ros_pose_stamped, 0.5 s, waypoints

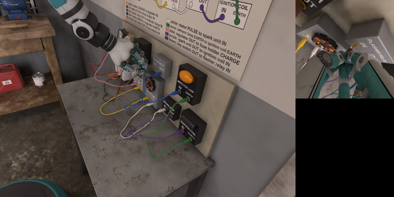R 676 -252 223, 66 -40 -64, -44 -89 11, 4, tips 0 -9 148, 8 -1 148, 2 8 150, -9 10 147, -11 -5 146. Base. Camera 217 -711 553, 59 55 -59, 71 -70 5
pose: {position: {x: 0.6758, y: -0.2517, z: 0.2227}, orientation: {x: 0.887, y: -0.180, z: 0.400, w: 0.145}}
gripper: {position: 0.0041}
thumb: {thumb_x: 0.0000, thumb_y: -0.0087, thumb_z: 0.1475}
index: {index_x: 0.0077, index_y: -0.0012, index_z: 0.1477}
middle: {middle_x: 0.0023, middle_y: 0.0079, middle_z: 0.1500}
ring: {ring_x: -0.0085, ring_y: 0.0099, ring_z: 0.1469}
little: {little_x: -0.0108, little_y: -0.0050, little_z: 0.1464}
base: {forward: 0.0000, left: 0.0000, turn_left: 0.000}

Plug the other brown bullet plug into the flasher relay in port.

pose: {position: {x: 0.6771, y: -0.2551, z: 0.2268}, orientation: {x: 0.886, y: -0.181, z: 0.402, w: 0.145}}
gripper: {position: 0.0000}
thumb: {thumb_x: 0.0000, thumb_y: 0.0018, thumb_z: 0.1415}
index: {index_x: -0.0073, index_y: 0.0021, index_z: 0.1381}
middle: {middle_x: -0.0065, middle_y: -0.0082, middle_z: 0.1397}
ring: {ring_x: 0.0005, ring_y: -0.0009, ring_z: 0.1392}
little: {little_x: 0.0010, little_y: 0.0008, little_z: 0.1388}
base: {forward: -0.0001, left: 0.0001, turn_left: 0.000}
